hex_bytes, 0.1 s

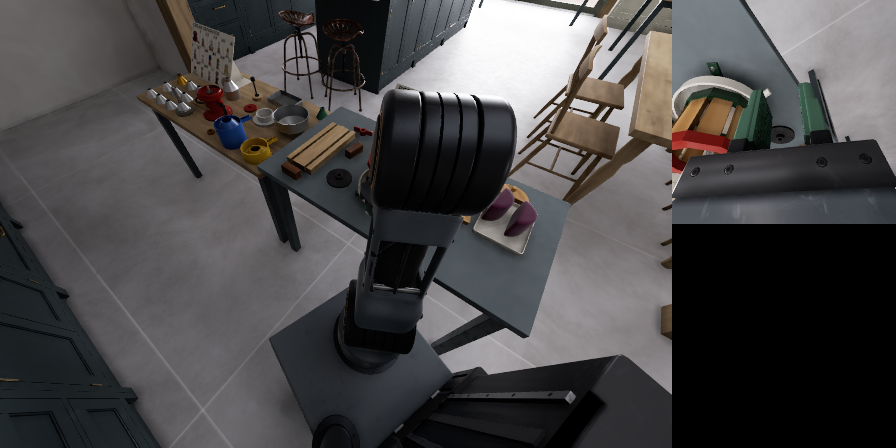R 115 544 432, 1 100 0, -87 1 -50, 30. Base. Camera 1522, 0 82 57, 100 0 0

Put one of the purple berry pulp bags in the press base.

800800800800800800AE97E68007FE
